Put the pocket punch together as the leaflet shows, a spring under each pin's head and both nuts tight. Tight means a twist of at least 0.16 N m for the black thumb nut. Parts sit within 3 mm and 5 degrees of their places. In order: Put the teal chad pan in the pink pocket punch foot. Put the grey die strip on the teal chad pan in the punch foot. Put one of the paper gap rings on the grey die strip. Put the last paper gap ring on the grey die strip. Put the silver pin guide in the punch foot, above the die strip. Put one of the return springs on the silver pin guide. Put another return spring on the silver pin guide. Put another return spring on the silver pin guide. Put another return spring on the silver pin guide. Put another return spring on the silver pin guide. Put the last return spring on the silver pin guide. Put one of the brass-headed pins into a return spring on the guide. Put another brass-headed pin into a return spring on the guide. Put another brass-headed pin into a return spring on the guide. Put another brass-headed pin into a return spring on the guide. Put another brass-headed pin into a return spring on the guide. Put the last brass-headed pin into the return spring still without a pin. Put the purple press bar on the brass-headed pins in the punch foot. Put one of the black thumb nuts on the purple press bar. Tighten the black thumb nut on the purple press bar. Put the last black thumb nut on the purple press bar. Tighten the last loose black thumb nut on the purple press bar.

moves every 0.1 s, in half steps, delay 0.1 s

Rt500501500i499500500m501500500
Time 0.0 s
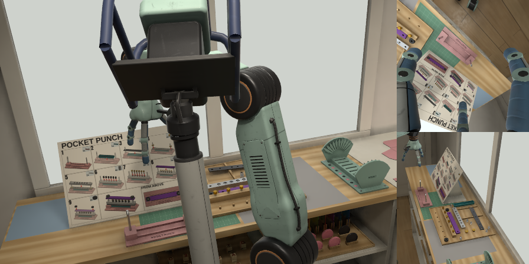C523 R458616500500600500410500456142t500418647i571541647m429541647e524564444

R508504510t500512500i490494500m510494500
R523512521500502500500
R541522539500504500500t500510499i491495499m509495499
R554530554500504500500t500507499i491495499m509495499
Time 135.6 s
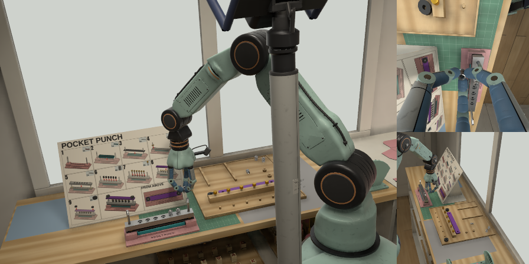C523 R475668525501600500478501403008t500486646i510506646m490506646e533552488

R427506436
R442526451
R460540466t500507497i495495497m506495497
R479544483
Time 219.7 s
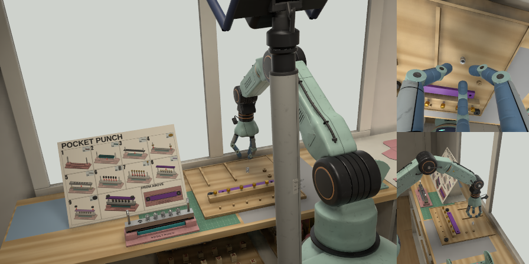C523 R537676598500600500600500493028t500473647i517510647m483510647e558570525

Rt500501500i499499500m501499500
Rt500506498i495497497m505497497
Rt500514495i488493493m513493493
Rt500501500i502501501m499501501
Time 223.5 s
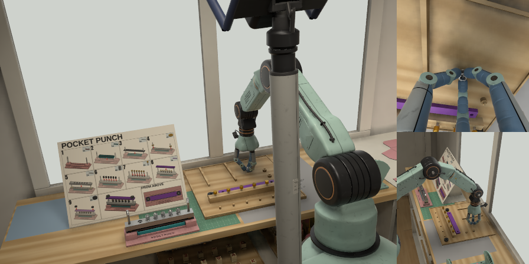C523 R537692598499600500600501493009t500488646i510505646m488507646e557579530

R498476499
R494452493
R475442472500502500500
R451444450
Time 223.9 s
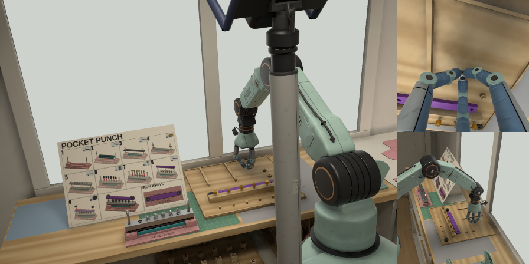C523 R536687597499600500600501493009t500488646i510505646m488507646e557576528

R435458432
R426476427500502500500
R424486426
R424490426
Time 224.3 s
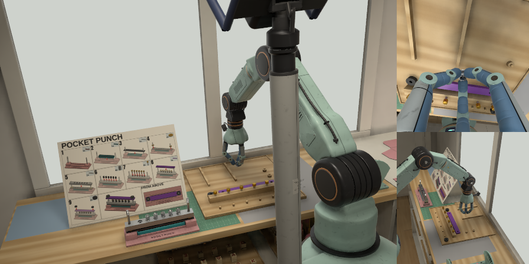C523 R523678584500600501600501492009t500488646i510505646m488507646e551565518

R422490427498502499500
R422488427
R425488424497502501500
R427488425499502502500
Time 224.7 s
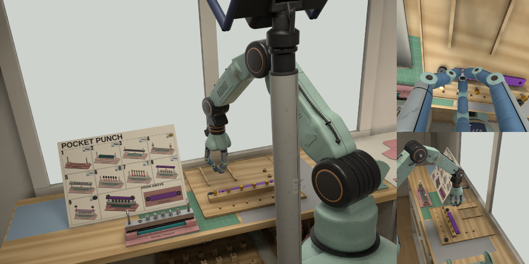C523 R506675568500600500600500491009t500488646i510505646m488507646e544560509

R425490424
R424490426t500505498i493498497m508495496
R423490425497502501500
R423490425
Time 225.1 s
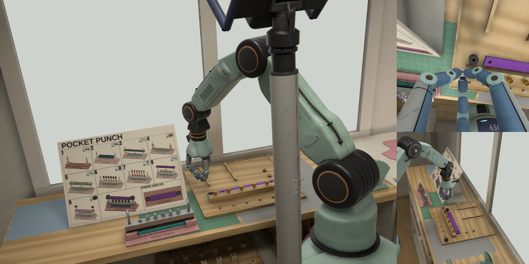C523 R489673551500600501599500490009t500488646i510506646m488507646e537557501

R421488424500502500500
R420488426500502500500
R420490426
R422492427499502502500t500503499i495499499m506496497
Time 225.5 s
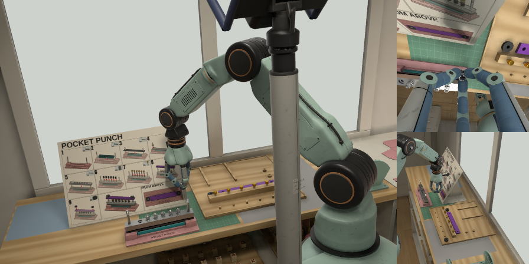C523 R471670535500600500599500488009t500488646i510506646m488507646e529558493

R419488428499502502500
R421488429i495499498
R424496432m506497497
R431508435499502502500
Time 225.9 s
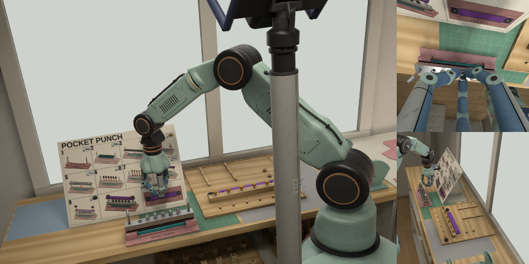C523 R454668519500600500599500487009t500488646i510506647m488507646e521561485

R446526448
R465538464500502500500
R480542479
R492538493
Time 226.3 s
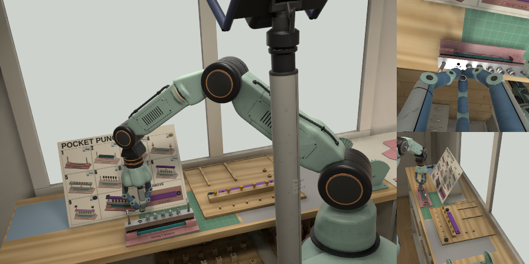C523 R441673507500600500599500486009t500488646i510506647m488507646e512567481

R498522499
hold
hold
R500500500i495496497m505497498
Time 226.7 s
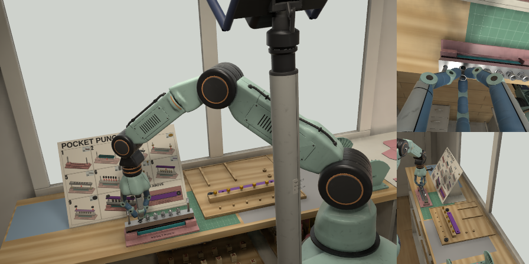C523 R440678506500600500599500486009t500488646i510506647m488507646e510570481

R499504502499500502500
R497506501
R499506502499500502500
R499508502
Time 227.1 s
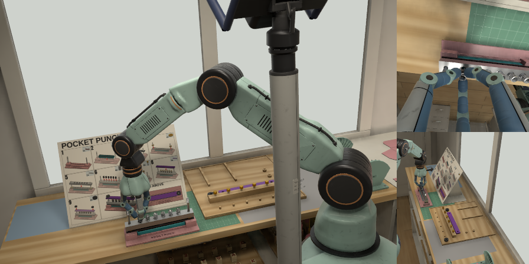C523 R440679507499600500599501486009t500488646i510505646m488507646e510570481

R500508500
R500506500
R500506500t500504498i494497497m506497497
R500506500
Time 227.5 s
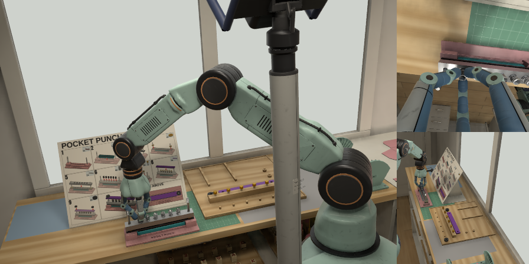C523 R440680507498600500599502486009t500488646i510505646m488507646e510570482

hold
Rm506496497
Rt500504498i493497496
hold
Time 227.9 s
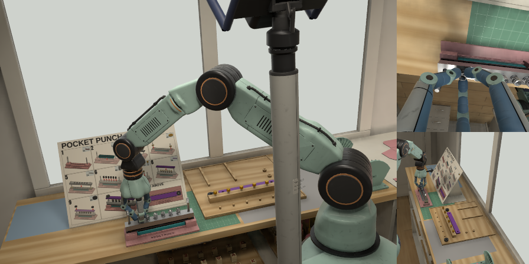C523 R440681507498600500599502486009t500488646i510505646m488507646e510571482

Ri495497497m505497497
Rt500501499i499499499m502499499
Rt500499500i501501500m499501500
Rt500497500i503502500m497502500
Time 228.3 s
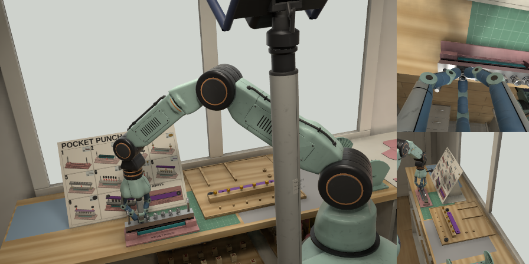C523 R440681507498600500599502486010t500487646i511505646m487507646e510571482

Rt500496500i503502500m497502500
hold
Ri503502500m499500500
Rt500499500
hold
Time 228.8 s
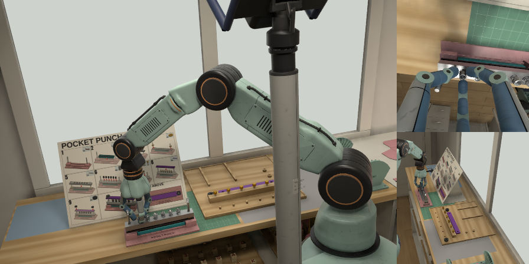C523 R440681507498600500599502486018t500483646i514508646m484509646e510571482

hold
R502494501
R505478504
R511462509
R535466530498502499500
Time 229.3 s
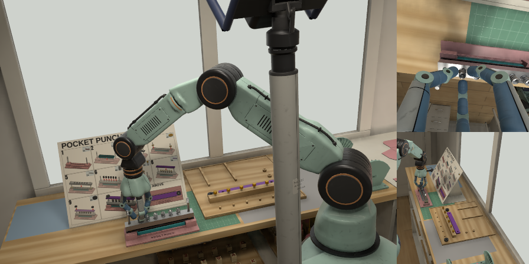C523 R440679507498600500599502486019t500483646i516508646m484509646e511569482

R559476552498504499500
R572490566501504498500
R575500570501504498500
R575504570501504498500
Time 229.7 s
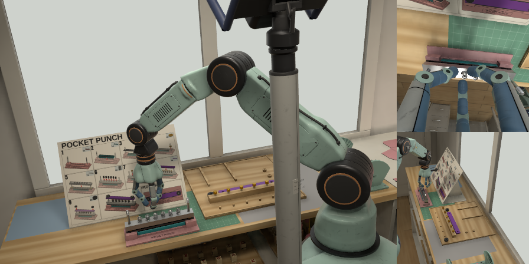C523 R452673517498600500599501483019t500483646i516508646m484509646e518563486

R575506571501504498500
R576506572
R579506571501504498500
R578506569
